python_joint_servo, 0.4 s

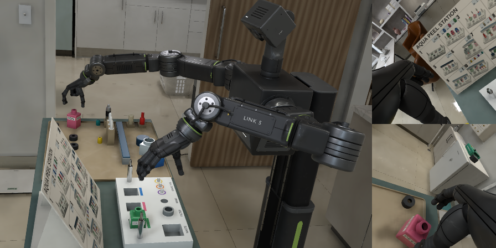R joints 83 54 -92 46 77 -48 28, 646 -545 116, 0 1 -100, 88 -48 -1, 67, tips 12 -1 105, 20 79 105, 5 79 106, -9 34 55, -18 33 50. L joints -4 104 18 123 85 -64 41, 454 343 290, 0 0 -100, -100 0 0, 81, tips 13 10 103, 18 -89 104, 3 -90 105, -11 -90 102, -24 -88 86. Torso joints 781. Base. Camera 676 1289 836, -25 -89 -39, -97 23 11
right.servo_j([1.450, 0.948, -1.606, 0.808, 1.337, -0.835, 0.488])
right.gripper.move(0.067)
right.move_thumb(0.012, -0.001, 0.105)
right.move_index(0.020, 0.079, 0.105)
right.move_middle(0.005, 0.079, 0.106)
right.move_ring(-0.009, 0.034, 0.055)
right.move_little(-0.018, 0.033, 0.050)
left.servo_j([-0.078, 1.811, 0.318, 2.150, 1.491, -1.122, 0.721])
left.gripper.move(0.081)
left.move_thumb(0.013, 0.010, 0.103)
left.move_index(0.018, -0.089, 0.104)
left.move_middle(0.003, -0.090, 0.105)
left.move_ring(-0.011, -0.090, 0.102)
left.move_little(-0.024, -0.088, 0.086)
torso.move(0.781)
base.move(0.000, 0.000, 0.000)

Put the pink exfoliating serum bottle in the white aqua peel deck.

right.servo_j([1.426, 0.915, -1.603, 0.734, 1.336, -0.806, 0.480])
right.gripper.move(0.068)
right.move_middle(0.005, 0.080, 0.106)
right.move_ring(-0.009, 0.033, 0.055)
left.servo_j([-0.078, 1.811, 0.318, 2.150, 1.493, -1.122, 0.720])
